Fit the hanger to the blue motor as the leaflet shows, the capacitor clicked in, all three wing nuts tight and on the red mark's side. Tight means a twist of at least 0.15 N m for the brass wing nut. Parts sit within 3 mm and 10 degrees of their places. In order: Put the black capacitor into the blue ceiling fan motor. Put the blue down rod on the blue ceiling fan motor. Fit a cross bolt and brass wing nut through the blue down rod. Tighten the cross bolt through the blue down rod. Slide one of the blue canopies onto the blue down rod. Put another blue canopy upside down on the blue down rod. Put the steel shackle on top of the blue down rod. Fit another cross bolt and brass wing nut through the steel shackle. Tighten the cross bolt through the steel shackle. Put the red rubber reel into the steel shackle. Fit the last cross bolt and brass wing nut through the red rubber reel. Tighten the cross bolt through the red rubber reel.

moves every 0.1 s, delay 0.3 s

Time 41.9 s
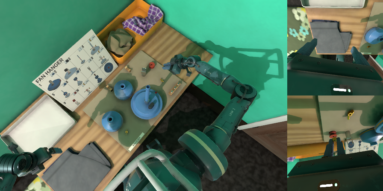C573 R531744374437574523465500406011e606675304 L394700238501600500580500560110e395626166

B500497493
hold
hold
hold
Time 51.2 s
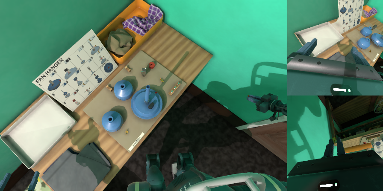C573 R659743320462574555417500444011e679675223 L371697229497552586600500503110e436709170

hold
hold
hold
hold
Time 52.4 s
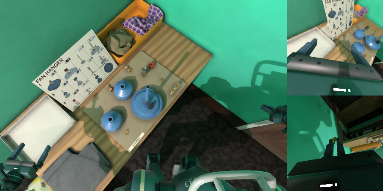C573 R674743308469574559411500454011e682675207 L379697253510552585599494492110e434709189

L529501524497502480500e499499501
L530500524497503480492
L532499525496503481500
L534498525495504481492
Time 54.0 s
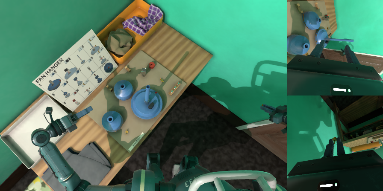C573 R674743308469574559411500454011e682675207 L439691294574536557545411499065e430708204

L552485515486509493500
L552485513485509494491e487471525
L551486511485509496500e487466526
L549487510485509498491e491466530
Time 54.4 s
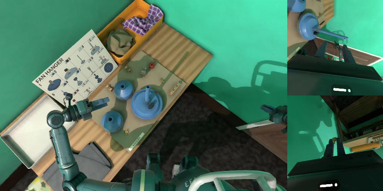C573 R674743308469574559411500454011e682675207 L460685301585534539532406513048e425702212

L546488508486507500500e499478534
L544489506486507501500e510497540
L545491504486507503494e518506546
L548491504485507506500
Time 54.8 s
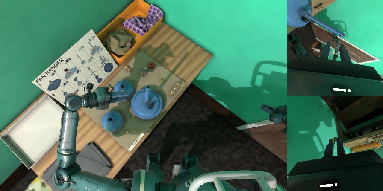C573 R674743308469574559411500454011e682675207 L481680305591536520530409530031e420689224

L550493503484506508500
L549495501484504510500
L545498500485503512500
L542500499486502514500
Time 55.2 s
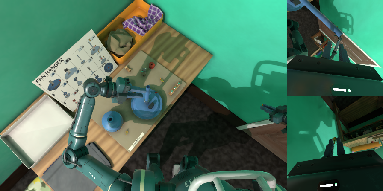C573 R674743308469574559411500454011e682675207 L501676307590544502539420545025e427688242

L531502500490500511500
L516501500
L503500500499500501500
hold
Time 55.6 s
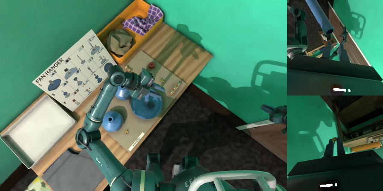C573 R674743308469574559411500454011e682675207 L518675307582557488552437557025e439685261

hold
L514504500496499506500
L526507500492497513500
L531509501490496517500
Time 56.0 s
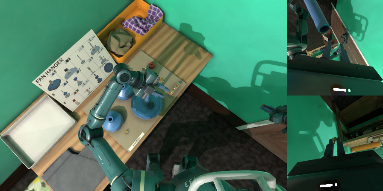C573 R674743308469574559411500454011e682675207 L522676307579560486555442560025e442684264

L528511501491495517500
L524513501493494517500
L521514503495493517500
L519515504496491518500
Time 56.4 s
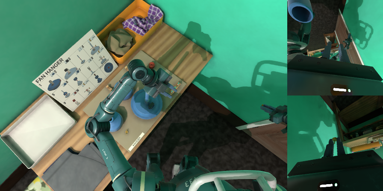C573 R674744308469574559411500454011e682675207 L530678307569570482561457566025e449680271

L517516505497490517500
L514516506498489516500
L512516508499489516500
L511517509500488516500
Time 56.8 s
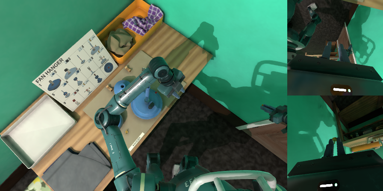C573 R674744308469574559411500454011e682675207 L541685308549585482561481577025e460675279

L509518510501488515500
L507518510501487515500
L505518511502486514500e518487506
L504517512504486514500e513482504
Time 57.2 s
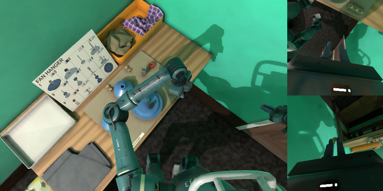C573 R674743308469574559411500454011e682675207 L545691311533593486552494585025e469671283

L502518514505486513500e515487504
L502519514504487512500e517496503
L502522516504488511500e520501503
L504531522503492507500e519506502
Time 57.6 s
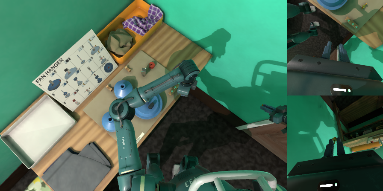C573 R674744308469574559411500454011e682674207 L548700316512599495533501594025e476666285

L505539528
L504543533
L503543534
L502546532
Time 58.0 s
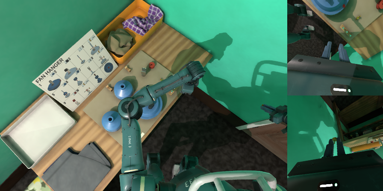C573 R674744308469574559411500454011e682674207 L549711324500600500519500598025e484665286

L501546527
L499544520
L499539513
L500529508
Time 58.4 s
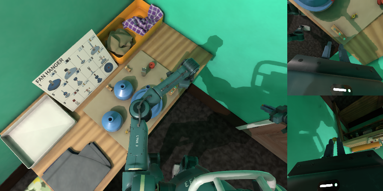C573 R674743308469574559411500454011e682675207 L550727336500600499519501598025e495672286

L501518504
L500509502
L500504501
hold
